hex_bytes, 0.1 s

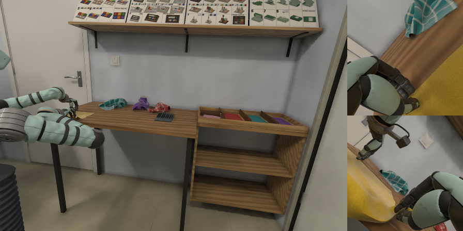R -614 335 1020, 10 75 65, 11 -66 75, 0, tips 8 37 102, 16 41 105, 3 46 105. L -718 343 1240, 4 97 24, -15 24 -96, 8, tips 13 -29 104, 18 -49 105, 4 -49 105. Base. Camera 1158, 2 27 96, 100 -6 0

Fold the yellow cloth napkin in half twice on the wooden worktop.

800800800800800800FFF800800800800800800800800800800800800800800800E4F800800800800800800800800800800800800
